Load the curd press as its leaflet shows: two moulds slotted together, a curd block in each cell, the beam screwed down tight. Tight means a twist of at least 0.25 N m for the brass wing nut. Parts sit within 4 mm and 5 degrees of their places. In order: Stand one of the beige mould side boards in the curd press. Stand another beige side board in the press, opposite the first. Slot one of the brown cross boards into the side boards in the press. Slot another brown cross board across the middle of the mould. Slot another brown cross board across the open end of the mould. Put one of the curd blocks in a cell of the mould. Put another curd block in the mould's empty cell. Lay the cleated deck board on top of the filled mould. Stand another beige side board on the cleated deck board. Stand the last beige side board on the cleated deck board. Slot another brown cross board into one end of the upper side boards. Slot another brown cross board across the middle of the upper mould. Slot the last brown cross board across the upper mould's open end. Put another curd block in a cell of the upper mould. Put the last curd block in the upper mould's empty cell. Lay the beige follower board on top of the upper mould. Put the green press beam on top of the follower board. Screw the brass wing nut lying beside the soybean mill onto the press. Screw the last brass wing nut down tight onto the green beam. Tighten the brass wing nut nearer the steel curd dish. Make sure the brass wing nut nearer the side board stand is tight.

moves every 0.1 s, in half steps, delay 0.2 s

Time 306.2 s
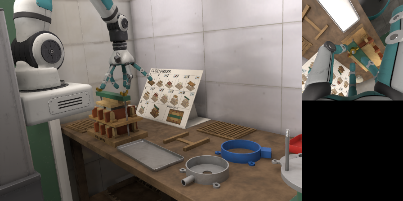C512 R466543536500600501445499583049t500467647i612464629m519526647r481526647l387463629e425415469

R499502498501488498500
R499506498501474498500
R499516498500472500500
R499526498500476500500
R499528498500484500500
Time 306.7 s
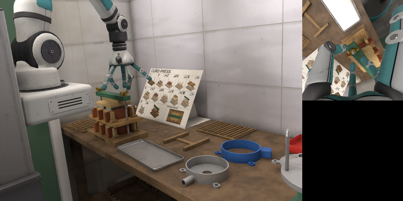C512 R466544536500600501437500578049t500467647i612464629m519526647r481526647l387463629e425415470

R499524498
R499514496
hold
R501498496
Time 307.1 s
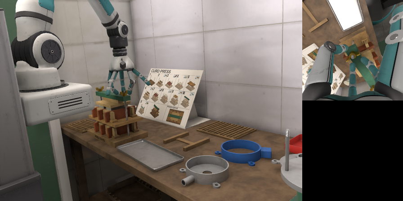C512 R466550536500600500428500570049t500467647i612464629m519526647r481526647l387463629e427416474

hold
Rt500502500m499499500r501499500
R501498498500504500500t500506500m497496500r503496500
R501498498500508500500
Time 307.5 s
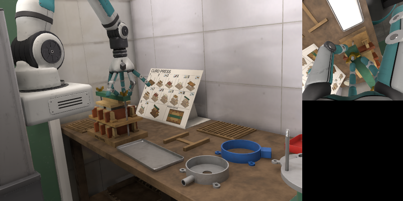C512 R466551536500600501428500570049t500467647i612464629m519526647r481526647l387463629e428416474

R499498498500512500500t500506500m497496500r503496500
R499498496500514500500t500506500m497496500r503496500
R501498496500516500500t500506500m497496500r503496500
R501498496500518500500t500506500m497496500r503496500
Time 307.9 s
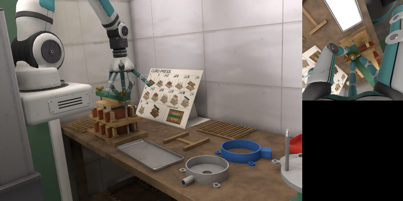C512 R465551536500600500433500575038t500474647i612464629m516522647r484522647l387463629e428416474

R501500498500520500500t500506500m497496500r503496500
R499500498502524501500t500506500m497496500r503496500
R501498498502536501500t500506500m497495500r503496500
R501498496500548500500t500506500m497495500r503496500
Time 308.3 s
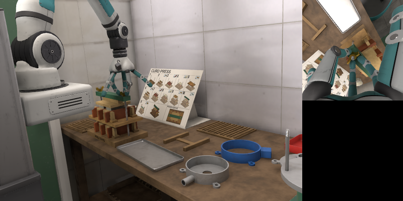C512 R466551536500600500445500583025t500482647i612464629m513518647r487518647l387463629e428416474

R501498498500554500500t500501500m497495500r503495500
R499498498500554500500t500502498m499499499r500498499
R499498498500554500500t500513493i498500502m494493495r504491495l502501502
R501500496499556502500t500523486i495501504m489487490r508483489l504501504
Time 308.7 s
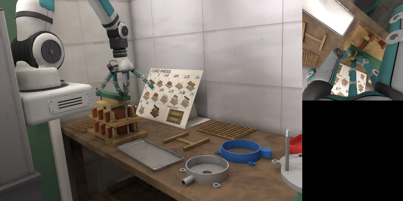C512 R466551536500600501478500598018t500484648i612464629m511513648r491516648l387463629e428416474

R501498496501556502500t500530480i494502505m486483486r510476484l506502505
R501498498502556501500t500528480i494502505m486482486r505476486l506502505
R502498499501554498500i494502505r501477488l506502505
R502496499500556500500i494502505r497476489l506502505
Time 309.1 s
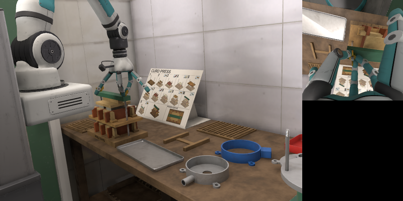C512 R465551536500600500519500598013t500487647i608465633m510511646r498516645l392465633e428416474

R502496499502558501500t501526481i494502504r495475489l506502504
R501498498500494500500t501526481i494502504m485485487r494474489l506502504
Rt501527481i494502504r493474489l506502504
Rt501527481i493502504l507502504
